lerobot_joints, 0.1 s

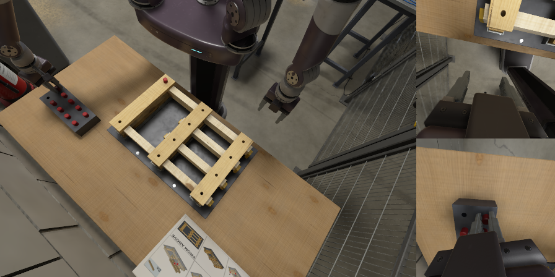R joints 29 57 12 81 0 31 58, 464 -414 65, 0 0 -100, -100 -5 0, 16. L joints 59 12 30 127 0 10 -71, 189 403 156, 0 0 -100, -20 -98 0, 69. Torso joints 788. Base. Camera 616 317 768, -34 -10 -93, -46 88 7
{"right_j1.pos": 29.2, "right_j2.pos": 56.7, "right_j3.pos": 12.0, "right_j4.pos": 80.5, "right_j5.pos": -0.1, "right_j6.pos": 30.8, "right_j7.pos": 57.9, "right_grip.pos": 18, "left_j1.pos": 59.3, "left_j2.pos": 12.5, "left_j3.pos": 30.1, "left_j4.pos": 127.1, "left_j5.pos": -0.1, "left_j6.pos": 10.4, "left_j7.pos": -71.0, "left_grip.pos": 74, "t1.pos": 787.9, "forward.pos": 0.0, "left.pos": 0.0, "turn_left.pos": 0.0}

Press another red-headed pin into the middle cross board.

{"right_j1.pos": 29.0, "right_j2.pos": 52.0, "right_j3.pos": 11.3, "right_j4.pos": 83.1, "right_j5.pos": 0.0, "right_j6.pos": 33.6, "right_j7.pos": 57.9, "right_grip.pos": 0, "left_j1.pos": 59.5, "left_j2.pos": 12.5, "left_j3.pos": 30.1, "left_j4.pos": 127.1, "left_j5.pos": 0.0, "left_j6.pos": 10.4, "left_j7.pos": -71.2, "left_grip.pos": 74, "t1.pos": 788.0, "forward.pos": 0.0, "left.pos": -0.2, "turn_left.pos": 0.0}
